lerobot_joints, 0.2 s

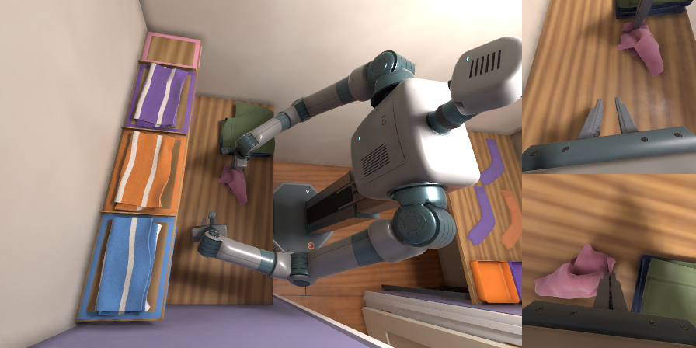R joints 18 18 -41 98 19 -93 39, 523 -130 39, 16 0 -99, 4 -100 0, 3. L joints 25 16 -19 81 47 -89 -65, 618 155 85, 6 -45 -89, -99 -13 0, 29. Torso joints 939. Base. Camera 584 338 1202, -16 -35 -92, -98 -1 17
{"right_j1.pos": 18.0, "right_j2.pos": 17.6, "right_j3.pos": -41.3, "right_j4.pos": 98.3, "right_j5.pos": 19.2, "right_j6.pos": -92.9, "right_j7.pos": 39.5, "right_grip.pos": 2, "left_j1.pos": 24.6, "left_j2.pos": 16.0, "left_j3.pos": -18.7, "left_j4.pos": 80.8, "left_j5.pos": 46.7, "left_j6.pos": -88.5, "left_j7.pos": -65.4, "left_grip.pos": 23, "t1.pos": 939.2, "forward.pos": 0.0, "left.pos": 0.0, "turn_left.pos": 0.0}

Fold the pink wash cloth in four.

{"right_j1.pos": 18.6, "right_j2.pos": 17.6, "right_j3.pos": -42.6, "right_j4.pos": 101.3, "right_j5.pos": 18.3, "right_j6.pos": -94.0, "right_j7.pos": 38.6, "right_grip.pos": 4, "left_j1.pos": 24.6, "left_j2.pos": 16.2, "left_j3.pos": -18.5, "left_j4.pos": 81.4, "left_j5.pos": 47.4, "left_j6.pos": -89.0, "left_j7.pos": -65.6, "left_grip.pos": 27, "t1.pos": 939.2, "forward.pos": 0.0, "left.pos": 0.1, "turn_left.pos": 0.0}
